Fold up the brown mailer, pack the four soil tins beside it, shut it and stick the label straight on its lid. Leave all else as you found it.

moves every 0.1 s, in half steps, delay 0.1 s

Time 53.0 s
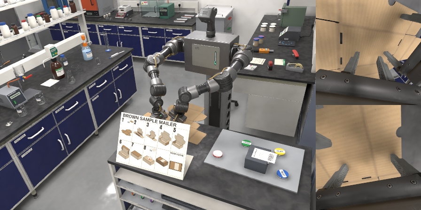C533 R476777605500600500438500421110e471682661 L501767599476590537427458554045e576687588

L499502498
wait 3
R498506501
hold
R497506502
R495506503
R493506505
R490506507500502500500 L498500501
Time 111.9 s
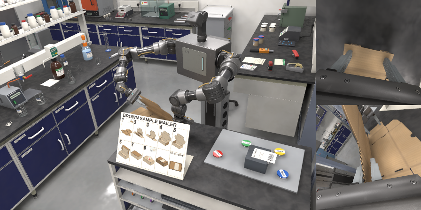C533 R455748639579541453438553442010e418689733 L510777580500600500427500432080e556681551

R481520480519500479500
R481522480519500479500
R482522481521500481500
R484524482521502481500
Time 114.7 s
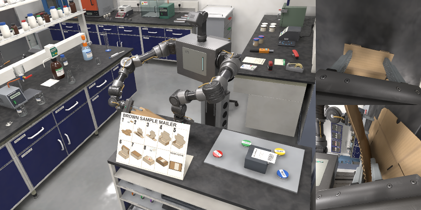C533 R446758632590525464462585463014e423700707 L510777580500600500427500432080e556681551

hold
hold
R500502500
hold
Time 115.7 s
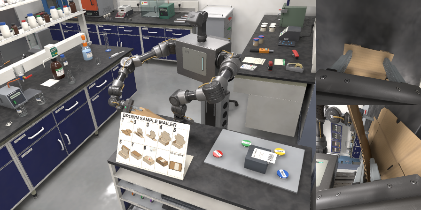C533 R447758632590525463461585464012e423700708 L510777580500600500427500432080e556681551

hold
hold
hold
hold
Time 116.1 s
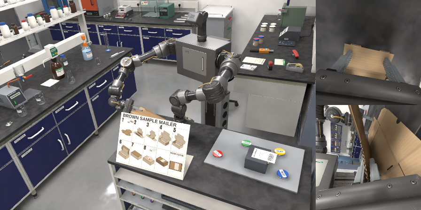C533 R447758632589525463461585464009e423700708 L510777580500600500427500432080e556681551

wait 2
R499502499500500500503
R499502499500500500503
R499502499500500500503
R500502500500500500497
hold
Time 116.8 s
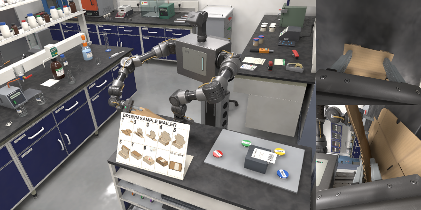C533 R447758632590525463461585463013e423700708 L510777580500600500427500432080e556681551

hold
hold
hold
hold
hold
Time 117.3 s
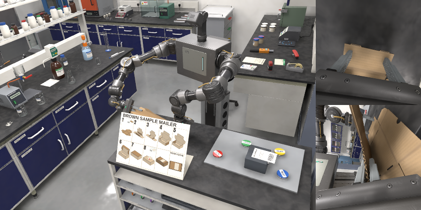C533 R447758632590525463461585463008e423700708 L510777580500600500427500432080e556681551

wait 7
R500498494499496504507
R501494493496496507515
R504486496493496510500
R509482503488498513523
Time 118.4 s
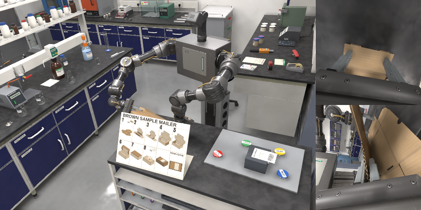C533 R447758632590527464460583462010e423699707 L510777580500600500427500431080e556681551

R512476508485500516500
R515476514482500519510
R515476516481500521500 L503508500
R515478516481500521510
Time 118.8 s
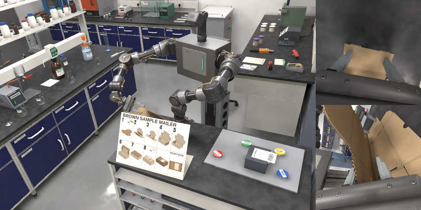C533 R449753633586533462451574453043e420694715 L510777580500600500427500432080e556681551

R516480515481500518500
R518480516481500518510e493476548
R519482518481500521500
R521482519481500521511
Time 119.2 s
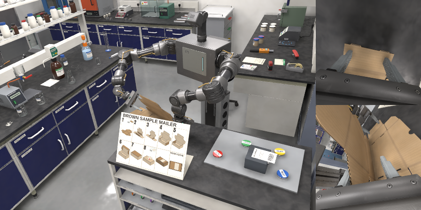C533 R453749637581539457442559444064e418690726 L510777580500600500427500432080e556681551

R521484519482500519500
R521486519481500518510
R521488519480500519500
R519488521481500521506
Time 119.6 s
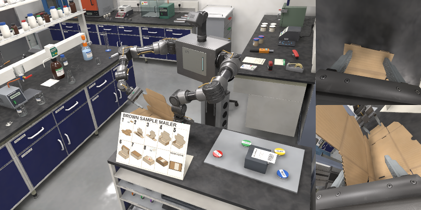C533 R457746641575544451434542437085e418686736 L510777580500600500427500432080e556681551

R521488522482500519500
R522490520482498519500
R523494519481498521500
R522496520481500521500
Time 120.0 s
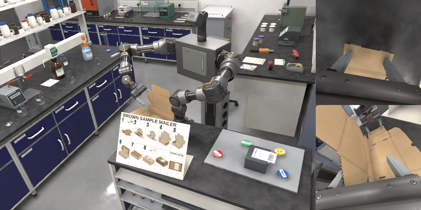C533 R461743645568547445430523433091e419685745 L510777580500600500427500432080e556681551

R523496522481500518500
R523498522481500518500
R522500520484500518500
R519500518486500515500e507496528
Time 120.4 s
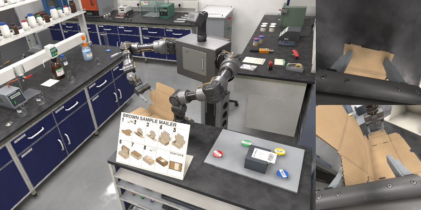C533 R466742650562548438428504431091e420685753 L510777580500600500427500432080e556681551

R515500511490500510500
R509500505493500507500
hold
hold
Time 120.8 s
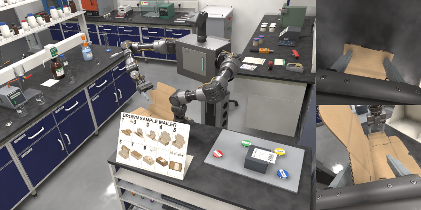C533 R469742652557549434428492431091e421685757 L510777580500600500427500432080e556681551

hold
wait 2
R496498496501500499496
R490494490504500496500
R485496486508500491500
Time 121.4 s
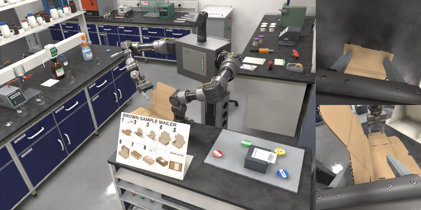C533 R469742652557549434428492431090e421685757 L510777580500600500427500432080e556681551

R484498482512500487496
R481500480516500482500
R479502478518500481496
R476504475518500481500
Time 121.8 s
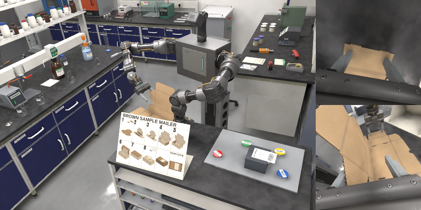C533 R465742649563548439428506431079e420684753 L510777580500600500427500432080e556681551

R476504475519500482496
R476506475521500481500
R478508477519500479496
R479510478518500481500
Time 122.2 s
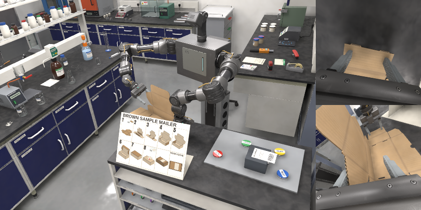C533 R460743644569547446430526433071e419684744 L510777580500600500427500432080e556681551

R479512478519500482496
R479514478520500481500
R479514478519500479496
R479516478518500481500
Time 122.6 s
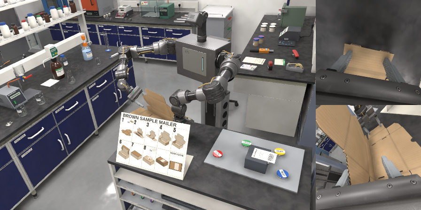C533 R456745640576544452435544438063e418686735 L510777580500600500427500432080e556681551

R478518480518500481496
R481520479519500482500
R482520481520500481496
R482520481519500479500
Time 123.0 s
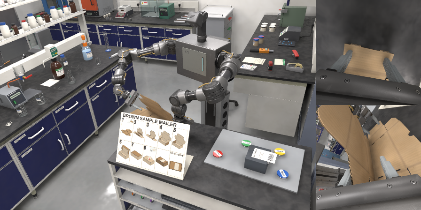C533 R452749636582539457443560445055e418690726 L510777580500600500427500432080e556681551

R482522481519500479496
R484524482519500482500
R485524484519500482496
R485526484521500481500
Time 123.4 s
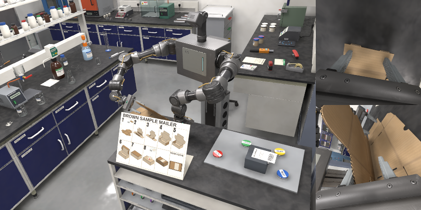C533 R448753632587532462452575454047e420694715 L510777580500600500427500432080e556681551

R485526484519502479496
R487528485518500481500
R488530486518500481496e526536448
R490532488519500482500
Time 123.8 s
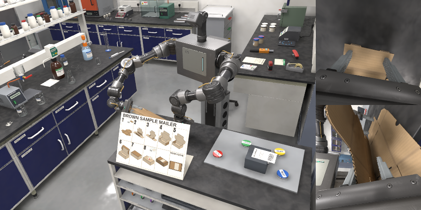C533 R445759630591524466464587465040e424700703 L510777580500600500427500432080e556681551

R491532489519500482496
R493530490518500484500
R494526492515502487496
R495520493512502490500
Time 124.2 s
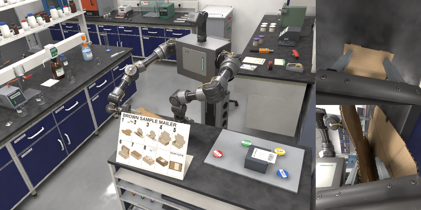C533 R443764628594516469476594476033e431709692 L510777580499600500427500432080e556681551

R497514494507500493496
R498508496503500497500
R500506497500502500496
hold
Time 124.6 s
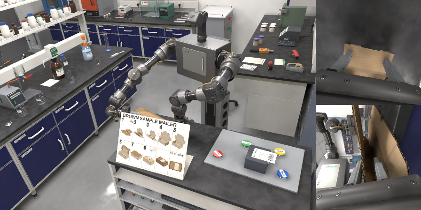C533 R443766627594513470481596481026e437715686 L510777580500600500427500432080e556681551

R500504497501500501496
R500504497501500501500
R500502497500500503496
hold
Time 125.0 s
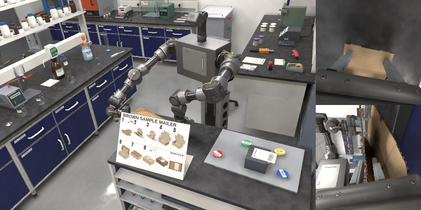C533 R443766627594513470481596481018e437715686 L510777580500600500427500432080e556681551

R500502497499502501496
R500504497500502500500
R499504499500500500496
hold
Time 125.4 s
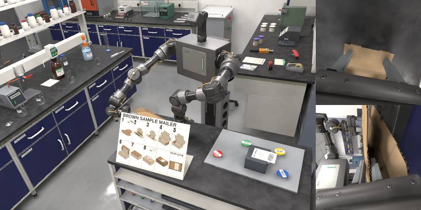C533 R443766627594513469481596481012e436715687 L510777580500600500427500432080e556681551

R499502499500500503497
hold
hold
hold
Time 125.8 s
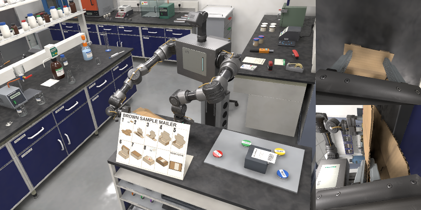C533 R443766627594513470481596481009e436715686 L510777580500600500427500432080e556681551

R500500497497500503500
R503496497493498507496
R504488498491498513500
R507488501488498516500
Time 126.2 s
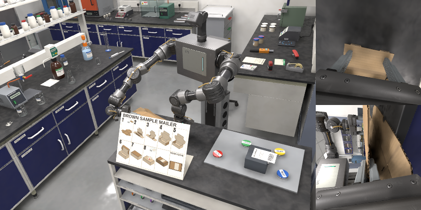C533 R443765627594514470479595478007e435713687 L510777580500600500427500432080e556681551

R509488503488498516500
R500506497503500497503
hold
hold
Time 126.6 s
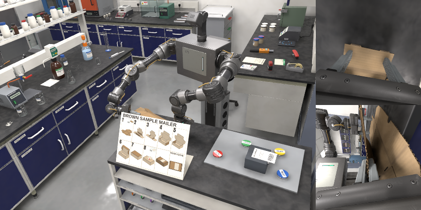C533 R443763628594515470478595477009e432708691 L510777580500600500427500432079e556681551

hold
hold
R499502499501500501497
hold
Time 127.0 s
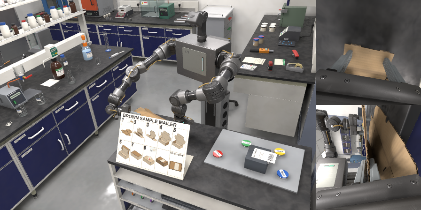C533 R443763627594515470477595477009e433710689 L510777580500600500427500432079e556681551

hold
R499500499499500501509
R499504499
hold
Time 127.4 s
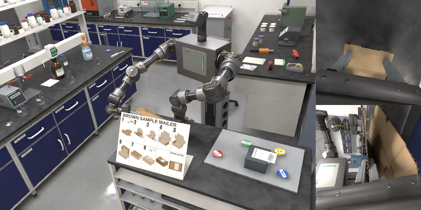C533 R443763627594515470478595477006e433710689 L510777580500600500427500432079e556681551

hold
hold
hold
hold
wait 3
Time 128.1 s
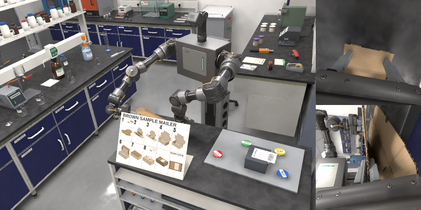C533 R443763627594515470477595477009e433710689 L510777580500600500427500432080e556681551

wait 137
R503504500497500506510
R506504500493500510516
R507496501489500515500
R507486504488500516522
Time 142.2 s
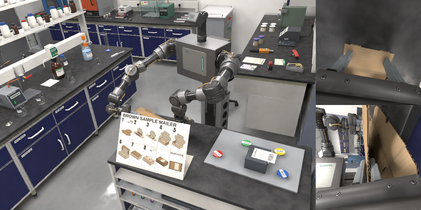C533 R444764627593518469473593474019e431708691 L510777580500600500427500432080e556681551

R509476508484500518500
R509472511482500519508
R510472512481500521500
R512472511481498521509
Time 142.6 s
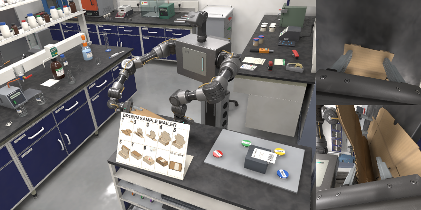C533 R446759629590526466462585464042e425701700 L510777580500600500427500432080e556681551

R513474512481498521500
R515474514481500521508
R513476515481500521500
R516476515481500518509
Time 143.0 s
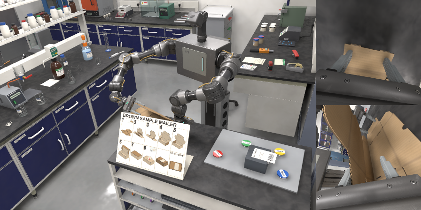C533 R449753632586535462450572453059e421694712 L510777580500600500427500432080e556681551

R516478515481500518500
R518478516482500519509
R519480518482500519500
R521482519482500519509
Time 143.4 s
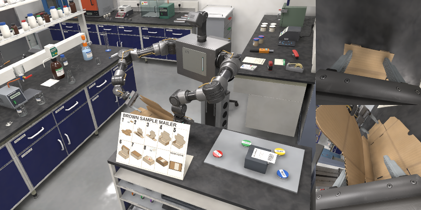C533 R453749636581541457441558444077e418690723 L510777580500600500427500432080e556681551

R519484521479500519500
R519486521479498519508e497482544
R521488519482498519500e502480540
R521486519482500519506e500484541
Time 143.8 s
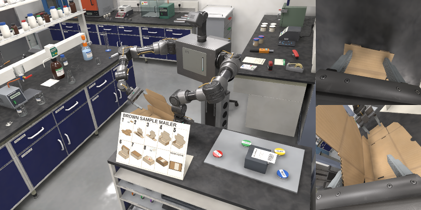C533 R457746640575546451434540437094e418686734 L510777580500600500427500432080e556681551

R521488519482500519500
R523492522480500519500
R522492520480500519500
R523494522482500519500
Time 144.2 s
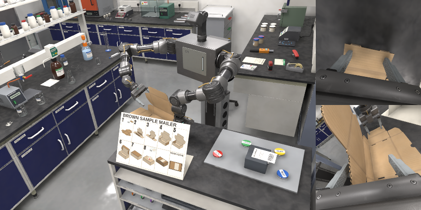C533 R462743644568549445429521432100e418684742 L510777580500600500427500432080e556681551

R521496519485500516500
R518498516486500515500
R512500511490500510500
R507500507493498507500
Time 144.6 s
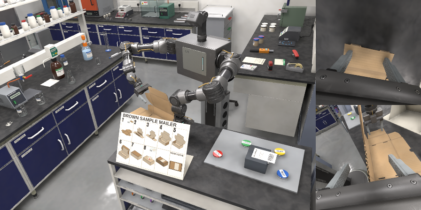C533 R466743648562550439428506431100e420684750 L510777580500600500427500432080e556681551

hold
hold
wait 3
R500500500500500500496
R500502500501500499500
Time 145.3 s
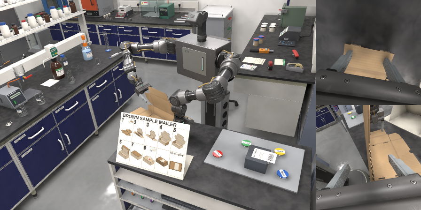C533 R466743649561550439428503430100e420684751 L510777580500600500427500432080e556681551

R500502500501500496500
R499502499503500494496
R497504500504502496500
R499504501505502494496
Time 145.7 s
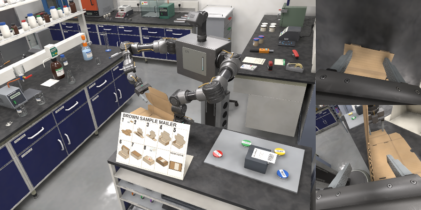C533 R466743649562549439428505431092e420684751 L510777580500600500427500432080e556681551

R499504501505500494500
R497504500504500493496
R497504500504500493500
R499504501505500494496
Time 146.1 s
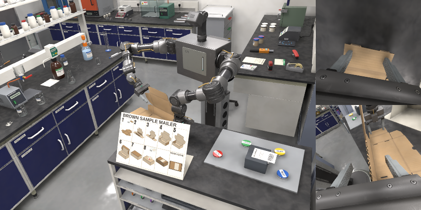C533 R466744650564548441428511431084e420685751 L510777580500600500427500432080e556681551

R499504501505500494500
R499504499504500493496
R499504499504500493500
R499502499504500496496
